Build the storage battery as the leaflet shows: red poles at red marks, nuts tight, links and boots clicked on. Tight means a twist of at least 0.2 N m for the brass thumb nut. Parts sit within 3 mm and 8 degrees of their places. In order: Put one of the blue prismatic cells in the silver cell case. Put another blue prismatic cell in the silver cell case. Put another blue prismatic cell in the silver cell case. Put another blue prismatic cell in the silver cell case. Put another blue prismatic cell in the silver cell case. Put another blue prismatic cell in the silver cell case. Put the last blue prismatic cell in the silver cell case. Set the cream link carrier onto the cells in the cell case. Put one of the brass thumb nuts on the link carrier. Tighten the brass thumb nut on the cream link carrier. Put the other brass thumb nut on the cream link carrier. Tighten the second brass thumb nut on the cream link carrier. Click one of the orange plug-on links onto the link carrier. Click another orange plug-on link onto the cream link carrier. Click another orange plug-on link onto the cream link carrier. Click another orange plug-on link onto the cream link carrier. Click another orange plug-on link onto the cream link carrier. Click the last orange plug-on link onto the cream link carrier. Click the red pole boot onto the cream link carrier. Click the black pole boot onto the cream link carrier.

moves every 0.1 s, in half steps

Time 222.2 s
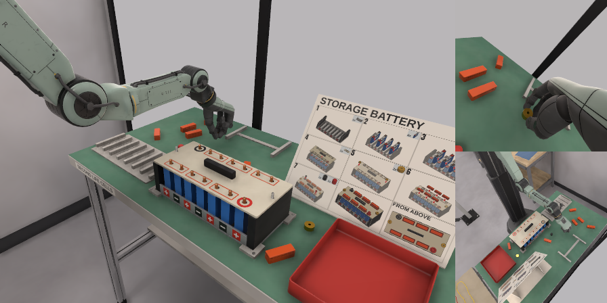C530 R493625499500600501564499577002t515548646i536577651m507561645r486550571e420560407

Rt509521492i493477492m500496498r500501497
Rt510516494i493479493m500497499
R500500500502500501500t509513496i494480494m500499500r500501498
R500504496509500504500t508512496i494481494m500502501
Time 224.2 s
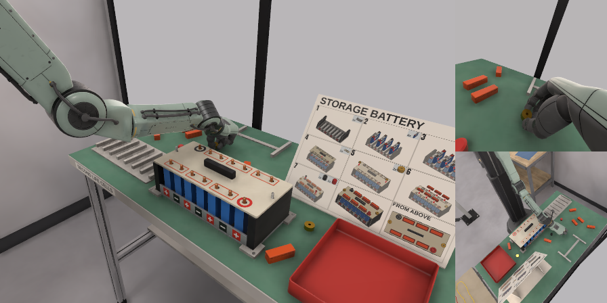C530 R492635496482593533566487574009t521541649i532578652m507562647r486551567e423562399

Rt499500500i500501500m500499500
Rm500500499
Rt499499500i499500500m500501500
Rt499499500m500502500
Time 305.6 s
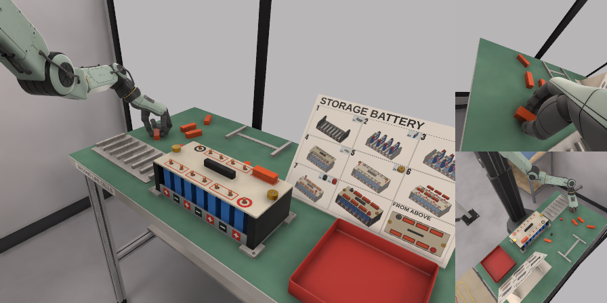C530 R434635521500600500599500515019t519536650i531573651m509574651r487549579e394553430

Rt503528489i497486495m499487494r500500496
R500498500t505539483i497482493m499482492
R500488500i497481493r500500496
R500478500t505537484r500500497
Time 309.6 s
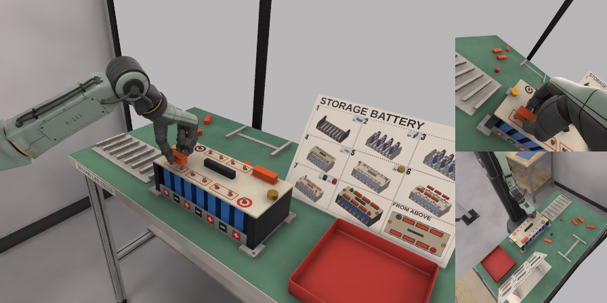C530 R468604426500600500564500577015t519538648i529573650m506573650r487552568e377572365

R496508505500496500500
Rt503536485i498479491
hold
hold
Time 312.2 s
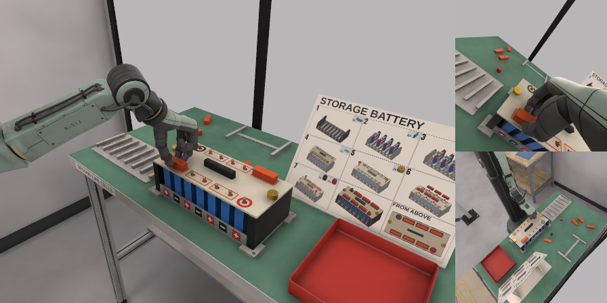C530 R468607427500600502563498578020t519535649i531574651m508575650r487549578e376572365

hold
hold
R500494500t501501500i500499500
R500490500t500501500i500501500m501500500r500500501
R500480500t500499500m500501500
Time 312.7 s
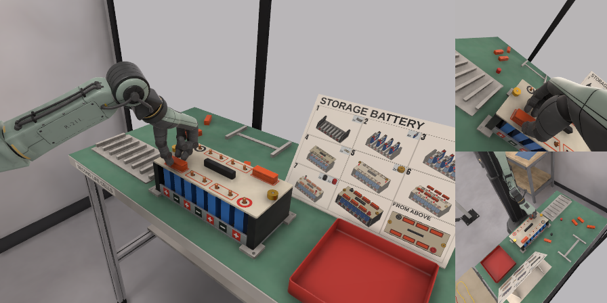C530 R468605427500600502563498578020t519535649i531574651m509575650r487549578e376572365

R498474499
R500472500t500497500i500505500m500504500
R500472500t500496500i500506500m500505500r500500501
R500484500t500498500
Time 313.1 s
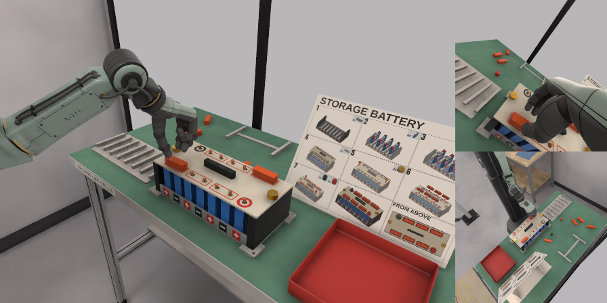C530 R468599426500600502563498578028t519532649i531579651m508579650r487549579e378572366

hold
R500500500t501501500
hold
R504500502
R514500508500508500500
R527500519500520500500t500499500
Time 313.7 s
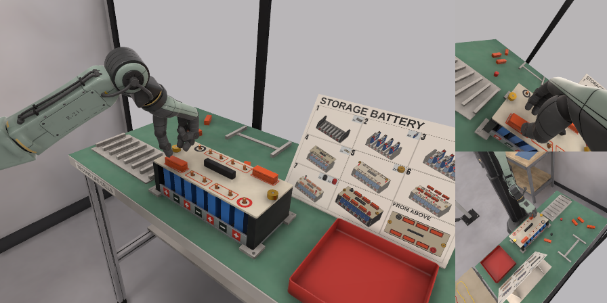C530 R468599427500600502564498577029t519532649i531580651m508580650r487549579e379572366

R549500533500536500500m500501500
R570500545499550502500
R582500555498558499500t500499500i500501500m500501500
R587500560498560499500
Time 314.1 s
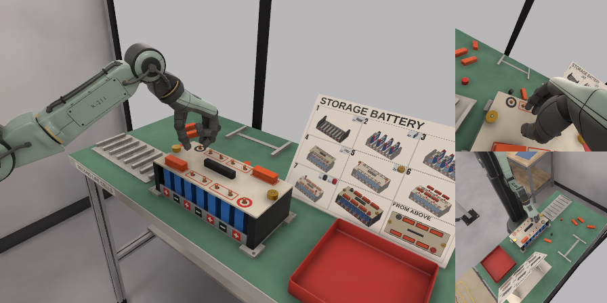C530 R483599436500600501587500549030t519531649i531581651m508581650r487549579e392573373

R587500560499562497500t500499500i500502500m500501500
R586502557499562497500i500500499
R577510553499556497500t500498500i500501500m500502500
R571518548499550497500i500501500
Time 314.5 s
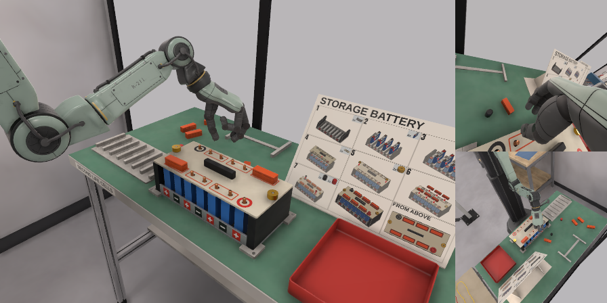C530 R502600448500600500600500505033t519530649i531582650m508582650r487549579e409569388

R562534542500544500500i500502500
R550552534500536500500
R539566529499530497500
R527578519499522497500
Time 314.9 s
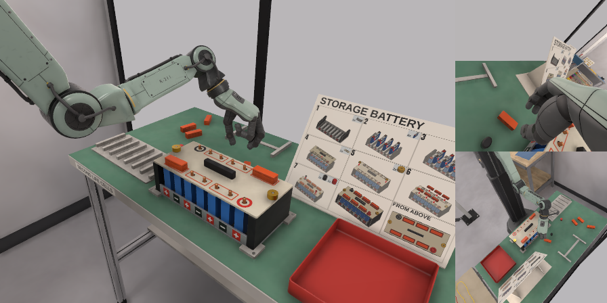C530 R514611456500600500597500476035t519529649i531584650m508583650r487549579e421562401

R516588509501512498500
R506574501
R501548498
R498524499
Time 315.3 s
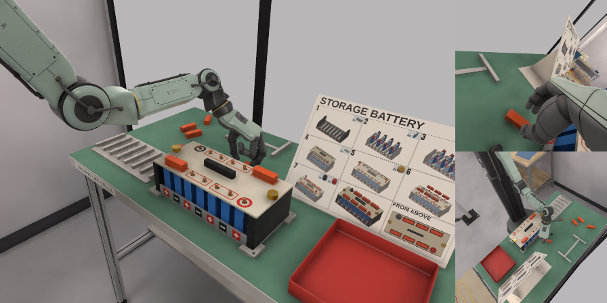C530 R516626457500600500596500471035t519529649i531584650m508583650r487549579e423560403

R498510499500500500500
hold
hold
R501512507500502500500
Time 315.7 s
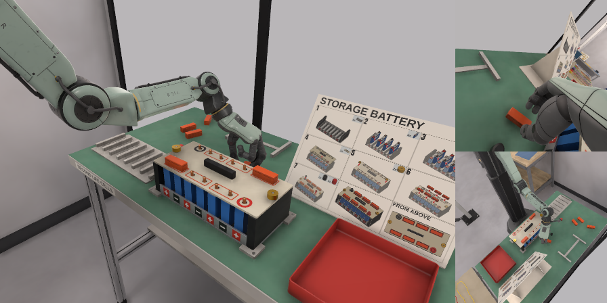C530 R516628457500600500596500470035t519529649i531584650m508583650r487549579e423560403

R501526516500504500500t500501500i500498500m500499500
R501532516500504500500
R500530509t500503500m500498500
R501520503500502500500t500506500i500496500m500495500
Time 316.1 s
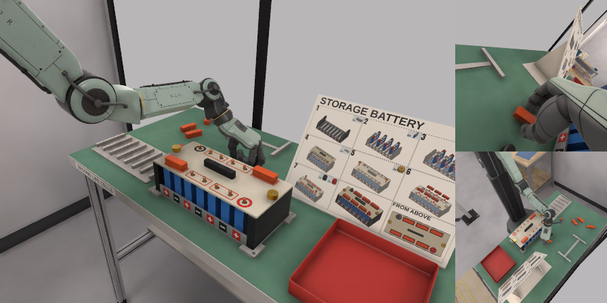C530 R517634460500600500595500468033t519530649i531582650m508582650r487549579e426558407

Rt500509500i500493500m500492500
R500500500t500511500i500490500m500490500
Rt500505500i500494500m500494500
Rt501506498i499497499m500496498
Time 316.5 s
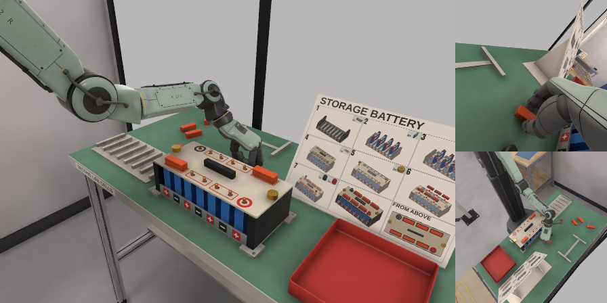C530 R517635460500600500595500467018t519537650i531575651m508575651r487549579e426557408

Rt502521492i498491496m499490495r500500497
R500500500t504534486i497484494m499485492
R500494500t505538483i497482493m499482491r500500496
R500486500i497481493r500500497
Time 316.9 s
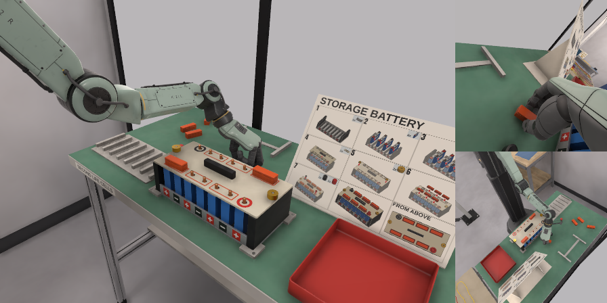C530 R517635460500600500595500467016t520539648i531574650m509574650r487549577e426558407

R500478500r500500497
R500468500m498481491r500500497
R500462500r500501497
R500466500r500501497
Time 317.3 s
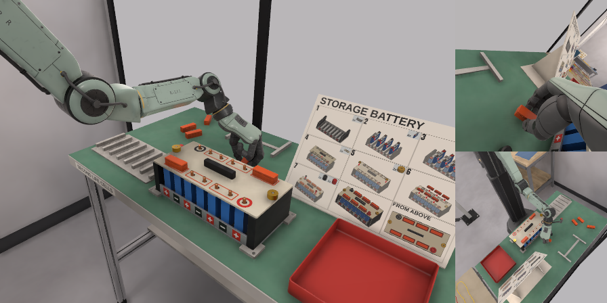C530 R517628460500600500595500468015t520540648i531574650m509574650r487549572e425559406

R498474499500500500500
R498484499r500501497
hold
hold
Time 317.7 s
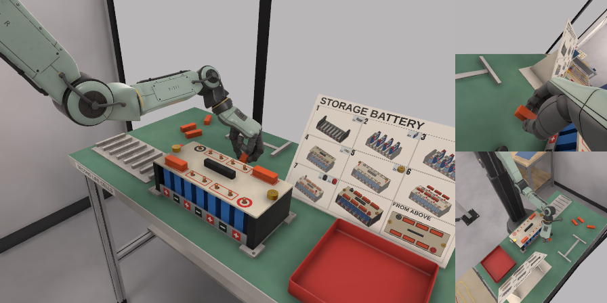C530 R516624460500600500595500468015t520540648i531574650m509574650r487551568e424559406

R502500501r500501499
R502496501
R501482498
R500462496
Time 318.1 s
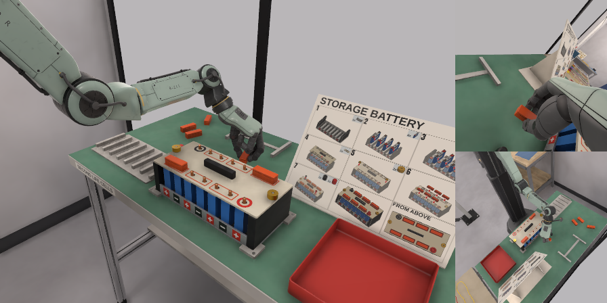C530 R517622460501600500595499467015t520540648i531574650m509574650r487552568e424559406

R494436484500496500500
R490416473500492500500
R484416458500488500500
R479428444499486502500
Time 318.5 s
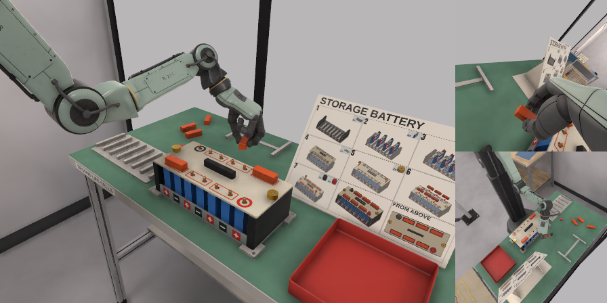C530 R515606454501600501596499473015t520540648i531574650m509574650r487552568e421562400

R474438433499482502500
R469448420499478502500
R464460405497474501500
R461470394497472501500
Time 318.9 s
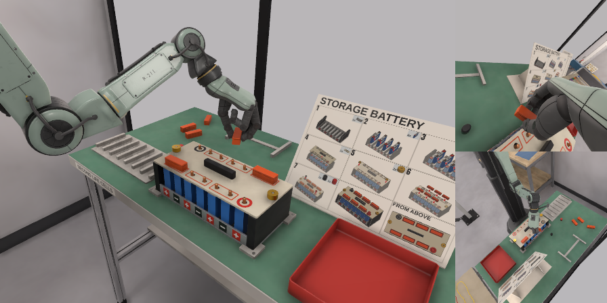C530 R508594437501600500599499489015t520540648i531574650m509574650r487552568e412568388

R458480386499470502500
R458490386499470502500
R461496392499472502500
R471498419500478500500
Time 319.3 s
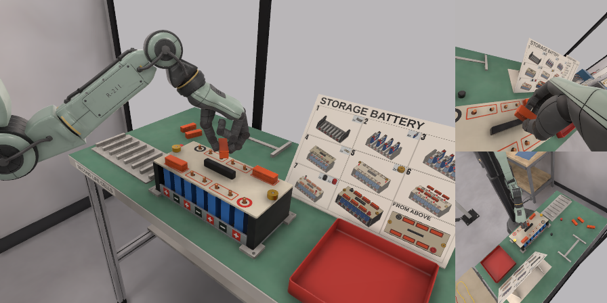C530 R499591415501600500600499509015t520540648i531574650m509574650r487552568e397572374

R481500450500486500500
R492500479497494501500
R498502495
hold
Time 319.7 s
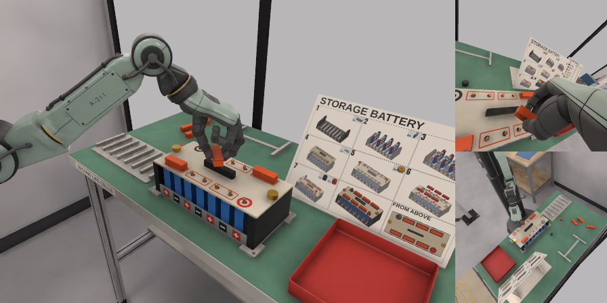C530 R496591406501600500598499519015t520540648i531574650m509574650r487552568e393573372

R500500500
hold
B506500504
B518500511
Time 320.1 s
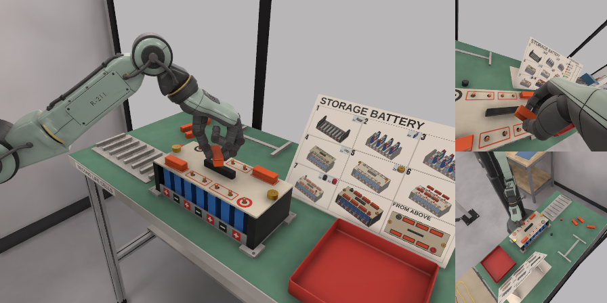C530 R496591406501600500598499519015t520540648i531574650m509574650r487552568e394573373

B531501519
B542501526
B548501529
R502502505t503536484 B551501531
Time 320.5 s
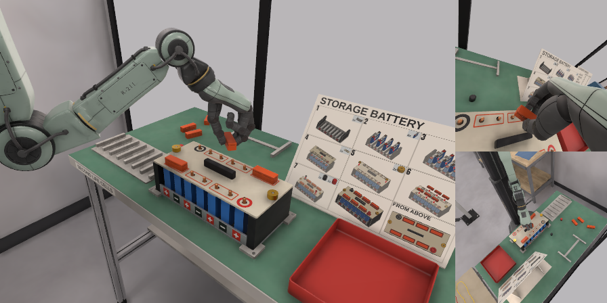C530 R505591428501600500597500526015t520540648i531574650m509574650r487552568e405573386

B550501531
B544501528
B535501523
B524501515
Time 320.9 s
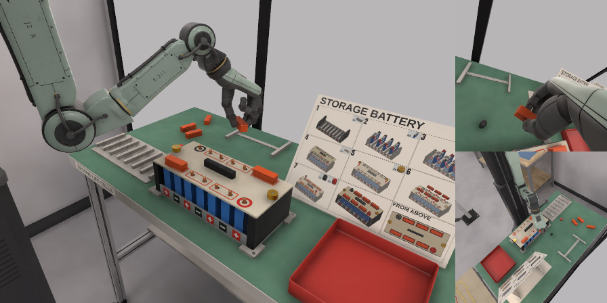C530 R511591454500600500594500534015t519540648i531574650m509574650r487552568e416573403

R498496495 B510500506
hold
R495496491
hold
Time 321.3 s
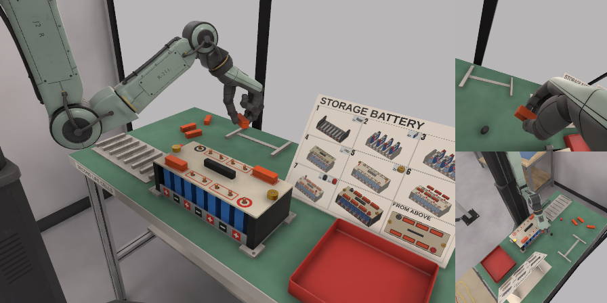C530 R512591457500600500594500535015t519540648i531574650m509574650r487552568e417573405

hold
hold
hold
hold
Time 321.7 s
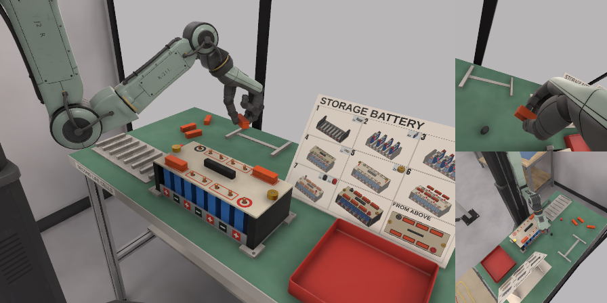C530 R512591457500600500594500535015t519540648i531574650m509574650r487552568e417573405

hold
hold
hold
R501510503e500508500
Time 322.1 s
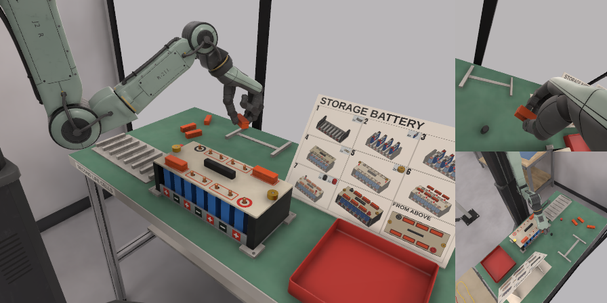C530 R512591456501600500594500535015t519540648i531574650m509574650r487552568e417573405

R500524500e500524500
R499538497e498538499
R498546499e498542499
R500548500e496542498
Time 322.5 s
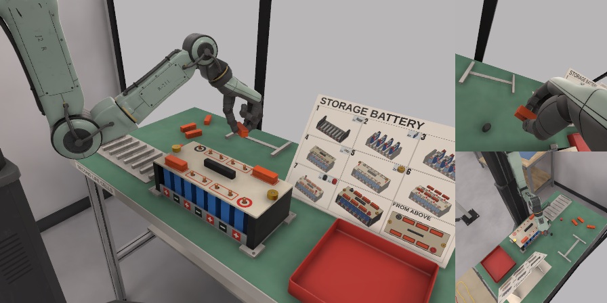C530 R512599456500600500594500535015t519540648i531574650m509574650r487552568e416580405

R502546501e498540499
R500536500e502540501
R500518500e507532503
hold
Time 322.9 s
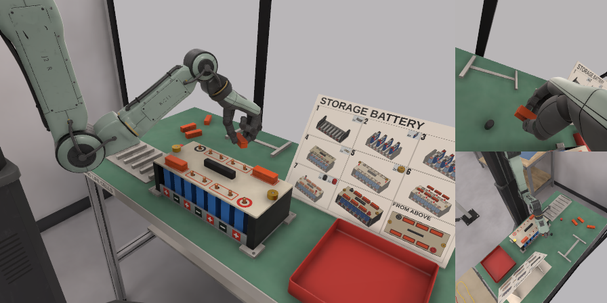C530 R512607456500600500594500535015t519540648i531574650m509574650r487552568e417588405

hold
hold
hold
R498498499
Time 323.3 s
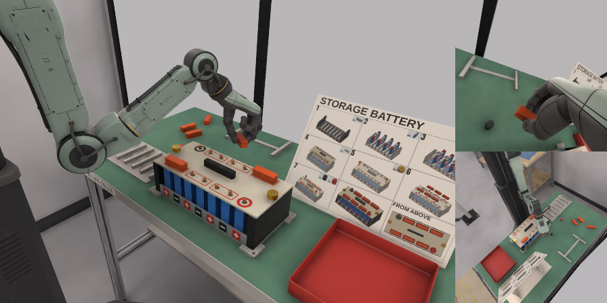C530 R512607456501600500594500535015t519540648i531574650m509574650r487552568e417588405

R497486497
R497472488500498500500
R493460462500490500500
R489454433500482500500
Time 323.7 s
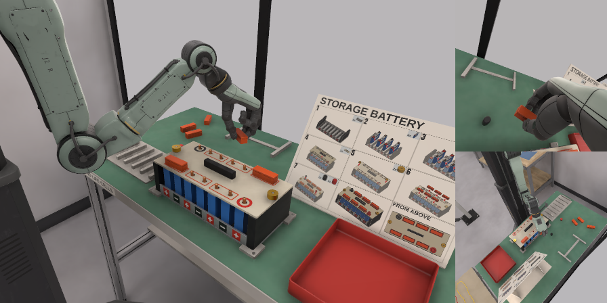C530 R511601453501600500592499538015t519540648i531574650m509574650r487552568e417588405

R485464416500478500500
R484478411499478502500
R483488413499478502500
R484496416499478502500
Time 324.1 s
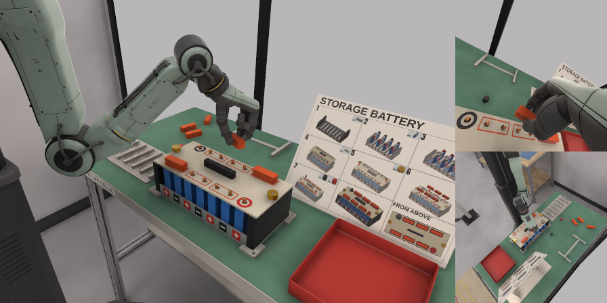C530 R507595434501600501585499553015t519540648i531574650m509574650r487552568e415588403

R484502414499478502500
R483504413497478501500
R483506413497478501500
R484512414499478502500
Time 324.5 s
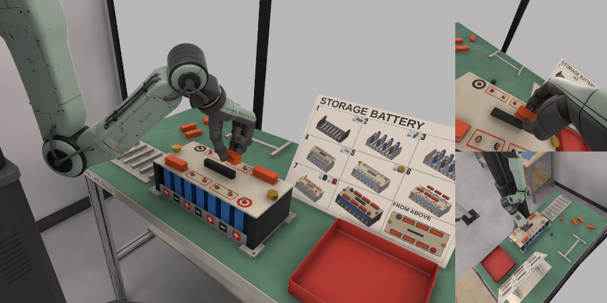C530 R503596415501600501574499567015t519540648i530574650m509574650r487552568e414588402

R484524414499478502500
R486534425499482502500
R492534455497488501500
R498528481
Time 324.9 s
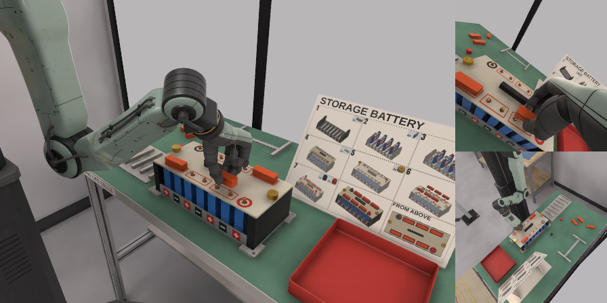C530 R500602400501600501564498576015t519540648i530574650m509574650r487552568e415588401

R498514495
R498504499499500502500
R500500500
hold
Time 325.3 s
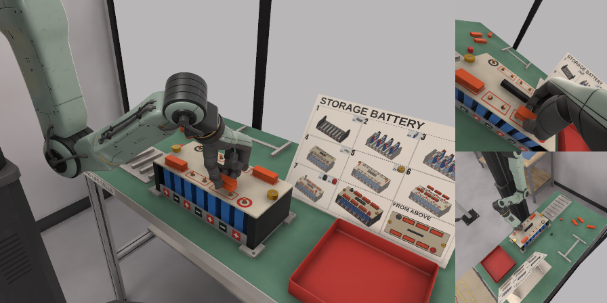C530 R500604399500600501564500577015t519540648i530574650m509574650r487552568e415588401

hold
R500508500
R500518500
R497520501
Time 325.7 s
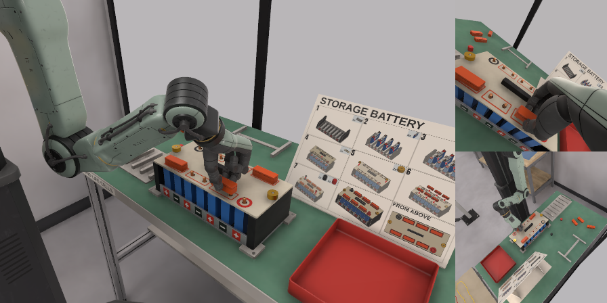C530 R500606399500600501564500577015t519540648i530574650m509574650r487552568e414588401

R500518500
R500516500
R500514500t504536484i498482493m497480490
R500514500
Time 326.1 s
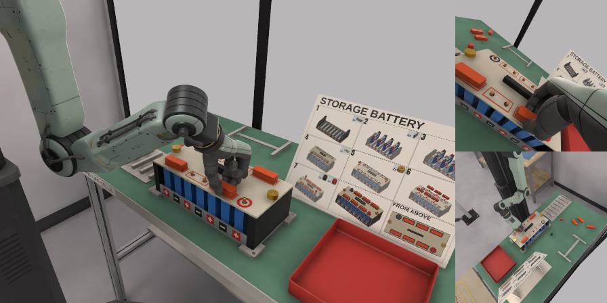C530 R500609399500600501564499577015t519540648i531574650m508574650r487552568e413588402

R500518500
Ri498483494m500482492
Rt506538483i497482493m501482492
hold
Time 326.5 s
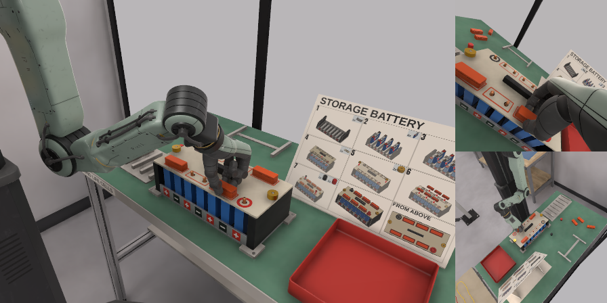C530 R500609399501600501564499577015t519539648i531574649m508574649r487552568e412588402

R500518500
Rt501520493i498487496m499487495
R500512500t501508498i499495499m500495499
R500508500t500501500i500499500m500499500
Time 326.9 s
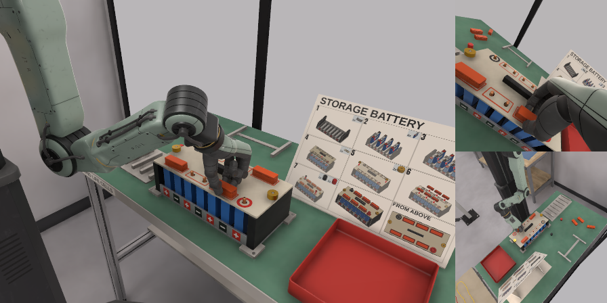C530 R500609399501600500564499577017t519538648i531574650m508574650r487552568e412588402

R499504497502500501500
R499500497i500499500
R498494499t501502500i499500500m500499500r500497512
R498490499r500497511
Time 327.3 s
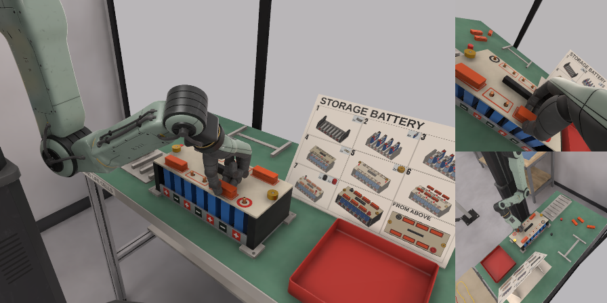C530 R500608399500600501564499577019t519537649i531575650m508575650r487550571e413589402

R500488500
R500488500t500502499r500500501
R498492499
R498496499
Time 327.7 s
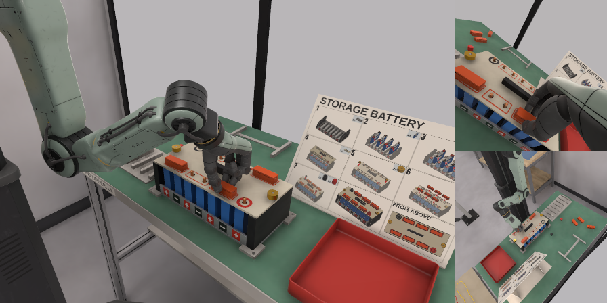C530 R500606399500600501564499577020t519537649i530576650m508576651r487549578e413588402

hold
hold
R500494500t500501500i500499500m500499500
R500490500t500501500i500501500m500499500
R500480500t500499500m500501500
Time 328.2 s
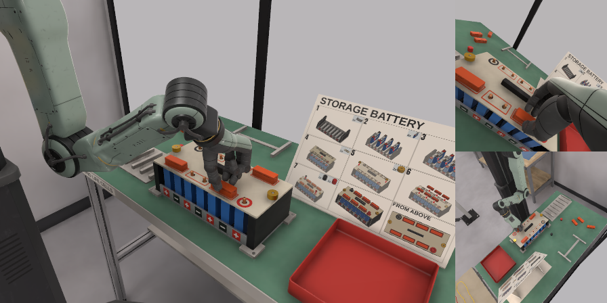C530 R500605399500600501564499577020t519537649i531576650m508576651r487549578e414588401

R500474500
R500472500t500496500i500503500m500504500r500500501
R500472500t500496500i500503500m500504499
R500484500r500500501
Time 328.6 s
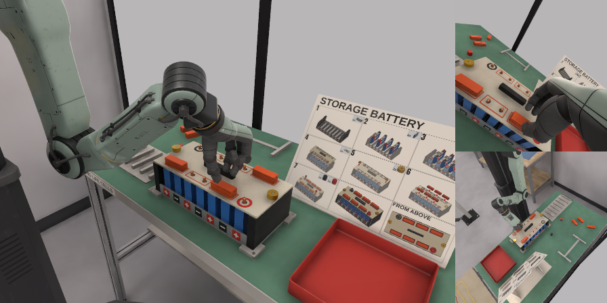C530 R500599399501600501564499577027t519533649i530579650m508580650r487548579e417588400

R500496500t500498500r500500501
R500500500
hold
R499500502
R495500515500494500500
R490500537500488500500i500501500
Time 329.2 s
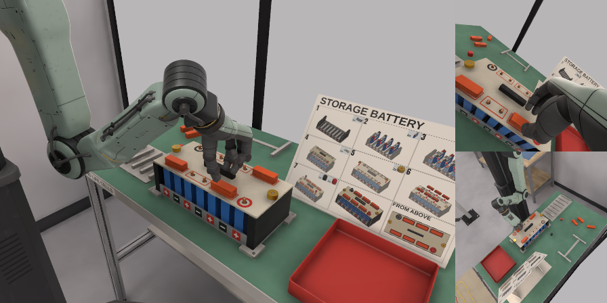C530 R499599400500600501563499578029t519532649i531580650m508580650r487548580e417588400

R483500567501480498500
R476500595503474499500t500499500
R473500611505468498500
R473498617505466498500i500501500m500501500
